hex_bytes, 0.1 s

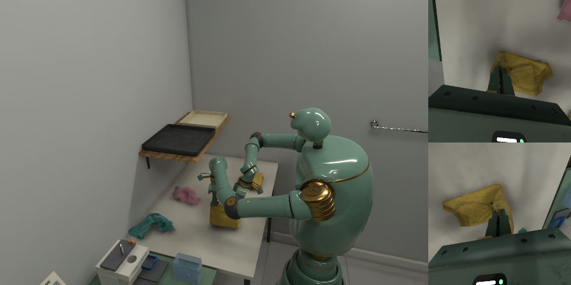R 86 875 1076, -30 95 -9, -28 -17 -94, 4. L -26 873 1101, -11 98 -15, 30 17 94, 5. Base. Camera 1010, -1 43 90, 100 3 0

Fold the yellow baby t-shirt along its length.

7F57AA7EC7E5800806FFF80785A7E98297FB801F17800800800
